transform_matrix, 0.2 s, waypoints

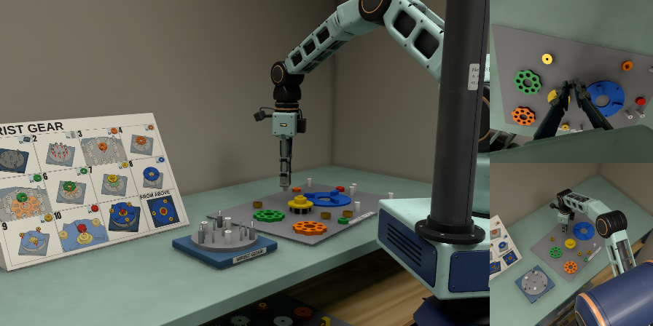R 605 220 82, 0 0 -100, 93 -37 0, 13. Base. Camera -691 492 386, 97 -12 -19, -12 -99 0
matrix: 0.372 0.928 0.001 0.605 0.928 -0.372 0.003 0.220 0.003 0.000 -1.000 0.082; gripper: 0.013
base: 0.000 0.000 0.000

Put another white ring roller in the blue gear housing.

matrix: 0.368 0.930 -0.005 0.573 0.930 -0.368 0.003 0.241 0.001 -0.005 -1.000 0.102; gripper: 0.009
